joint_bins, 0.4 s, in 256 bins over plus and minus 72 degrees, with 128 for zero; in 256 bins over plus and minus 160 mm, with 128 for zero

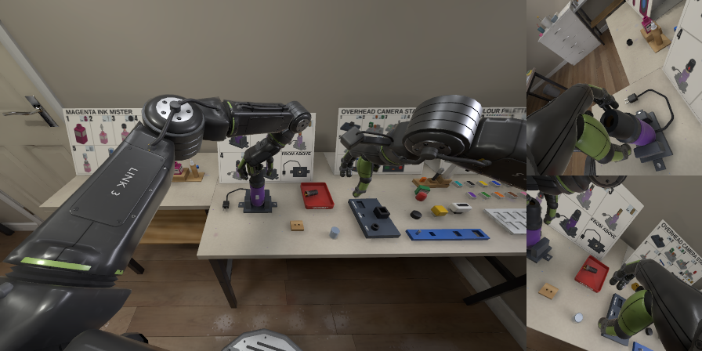R joints 104 45 -84 117 -106 82 -119, 471 -122 247, 0 0 -100, 98 21 0, 56, tips 15 11 124, 24 82 125, 7 82 125, -10 41 66, -21 39 59. L joints 106 6 -116 59 102 -113 156, 540 143 166, 0 0 -100, 37 -93 0, 62, tips 15 -8 124, 24 -85 126, 6 -85 126, -10 -40 66, -22 -39 60. Torso joints 352. Base. Camera 105 18 549, 73 18 -65, 23 -97 0

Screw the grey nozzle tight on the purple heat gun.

128 128 128 128 128 128 128 147 128 128 128 128 128 128 128 128 128 128 128 128 128 128 128 129 129 128 130 127 128 126 95 128 117 128 128 140 128 128 139 128 128 128 128 128 128 128 128 128 128 128
